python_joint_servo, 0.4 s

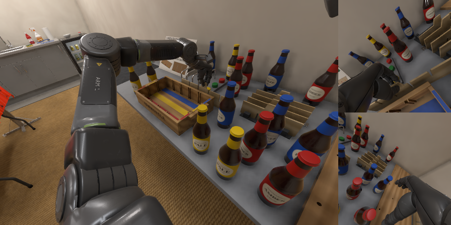R joints 120 12 -68 103 -102 111 -94, 436 25 1082, 0 0 -100, 100 0 0, 96, tips 15 -12 123, 21 106 124, 4 106 125, -13 107 122, -28 104 102. L joints -32 121 27 80 109 -41 12, 591 486 915, 0 0 -100, -100 -5 0, 0, tips 15 -41 124, 25 -54 125, 4 -56 126, -12 -49 122, -28 -51 109. Torso joints 180. Base. Head 54 35. Camera 129 74 1270, 37 66 -65, 80 -58 -14
right.servo_j([2.096, 0.213, -1.190, 1.801, -1.788, 1.934, -1.648])
right.gripper.move(0.096)
right.move_thumb(0.015, -0.012, 0.123)
right.move_index(0.021, 0.106, 0.124)
right.move_middle(0.004, 0.106, 0.125)
right.move_ring(-0.013, 0.107, 0.122)
right.move_little(-0.028, 0.104, 0.102)
left.servo_j([-0.553, 2.106, 0.473, 1.397, 1.901, -0.707, 0.202])
left.gripper.move(0.000)
left.move_thumb(0.015, -0.041, 0.124)
left.move_index(0.025, -0.054, 0.125)
left.move_middle(0.004, -0.056, 0.126)
left.move_ring(-0.012, -0.049, 0.122)
left.move_little(-0.028, -0.051, 0.109)
torso.move(0.180)
base.move(0.000, 0.000, 0.000)
head.move(0.951, 0.618)

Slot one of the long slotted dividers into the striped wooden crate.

left.servo_j([-0.470, 2.135, 0.520, 1.334, 1.961, -0.855, 0.147])
left.move_thumb(0.018, -0.067, 0.111)
left.move_index(0.020, -0.038, 0.118)
left.move_middle(0.005, -0.045, 0.121)
